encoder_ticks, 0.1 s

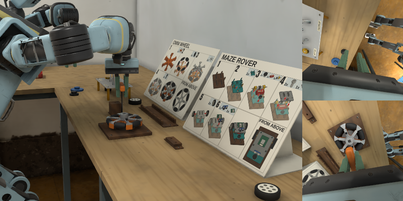R joints -10 104 51 125 102 -91 156, 398 -375 126, 0 0 -100, -93 37 0, 15. L joints 140 29 -88 123 -71 91 2, 374 80 161, 0 0 -100, -100 3 0, 26. Torso joints 329. Base. Camera -154 -1483 430, 50 83 -26, 86 -51 2
1935,3227,2627,3468,3214,1016,3826,15,3643,2381,1047,3444,1243,3078,2075,26,329,0,0,2048

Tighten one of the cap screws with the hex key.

1942,3229,2630,3464,3222,1010,3642,0,3644,2381,1047,3443,1243,3079,2074,26,329,0,0,2048
